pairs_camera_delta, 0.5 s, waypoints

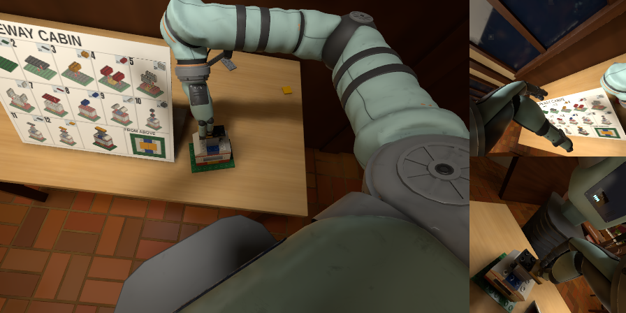R -69 -66 473, -11 41 90, 20 90 -39, 3, tips 13 32 104, 18 47 105, 3 47 105. L -194 -197 165, -11 41 91, 49 82 -31, 81, tips 13 10 103, 18 -89 104, 3 -90 105. Base. Head -30 55. Camera 1268, 11 -41 -91

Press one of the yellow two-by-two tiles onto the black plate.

R: position x=+0 y=-1 z=+1 rotation rx=-0.1 ry=+0.0 rz=+0.0 grip=+1 thumb thumb_x=+0 thumb_y=-1 thumb_z=+0 index index_x=+0 index_y=-1 index_z=+0 middle middle_x=+0 middle_y=+0 middle_z=+0 | L: position x=-1 y=-2 z=+1 | base forward=+0 left=+0 turn_left=+0.0 | head pan=+0.1 tilt=-0.1
